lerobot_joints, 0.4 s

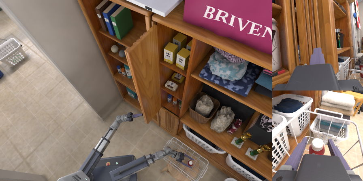R joints 72 32 25 -55 -53 67, 86 -791 582, -44 -77 -46, -87 49 0, 58. L joints -36 105 105 114 -61 -102, 521 -415 776, -9 -93 35, -100 9 0, 0. Torso joints 203. Camera -118 -535 2310, 51 8 -86, -8 -99 -14
{"right_j1.pos": 72.2, "right_j2.pos": 32.5, "right_j3.pos": 25.4, "right_j4.pos": -55.0, "right_j5.pos": -53.0, "right_j6.pos": 67.2, "right_grip.pos": 72, "left_j1.pos": -36.4, "left_j2.pos": 105.3, "left_j3.pos": 105.3, "left_j4.pos": 113.7, "left_j5.pos": -61.1, "left_j6.pos": -102.0, "left_grip.pos": 0, "t1.pos": 202.9}

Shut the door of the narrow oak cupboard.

{"right_j1.pos": 71.2, "right_j2.pos": 30.2, "right_j3.pos": 23.2, "right_j4.pos": -69.4, "right_j5.pos": -50.6, "right_j6.pos": 76.7, "right_grip.pos": 72, "left_j1.pos": -39.8, "left_j2.pos": 101.4, "left_j3.pos": 101.4, "left_j4.pos": 114.7, "left_j5.pos": -57.2, "left_j6.pos": -104.0, "left_grip.pos": 0, "t1.pos": 202.9}
